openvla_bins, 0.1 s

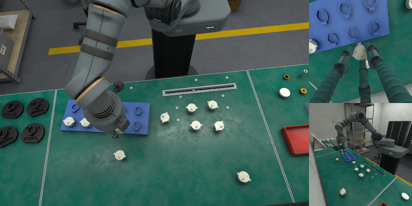R -125 92 665, 4 41 91, 91 -39 13, 33. Base. Camera 1528, -4 -41 -91

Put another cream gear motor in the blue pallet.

112 121 132 127 127 126 54 128 128 128
